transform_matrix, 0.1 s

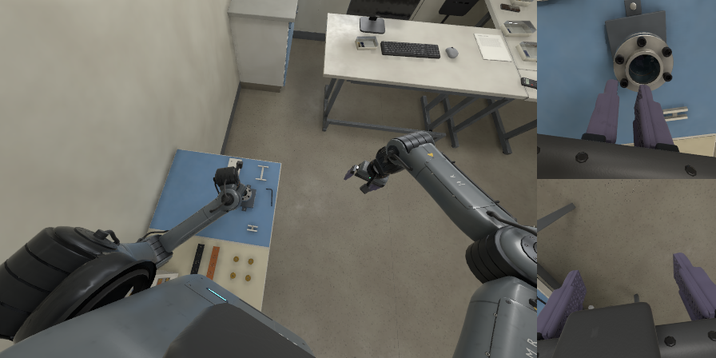R 587 -195 233, 0 0 -100, 0 -100 0, 94. L 324 249 141, 0 0 -100, 0 -100 0, 20. Base. Camera 207 25 933, 29 16 -94, 47 -88 0
right matrix: 1.000 0.000 -0.001 0.587 0.000 -1.000 0.001 -0.195 -0.001 -0.001 -1.000 0.233; gripper: 0.094
left matrix: 1.000 -0.003 0.001 0.324 -0.003 -1.000 -0.004 0.249 0.001 0.004 -1.000 0.141; gripper: 0.020
base: 0.000 0.000 0.000

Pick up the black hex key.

right matrix: 1.000 0.000 -0.001 0.587 0.000 -1.000 0.000 -0.195 -0.001 0.000 -1.000 0.233
left matrix: 0.989 -0.151 0.000 0.332 -0.151 -0.989 -0.004 0.264 0.001 0.004 -1.000 0.144; gripper: 0.024
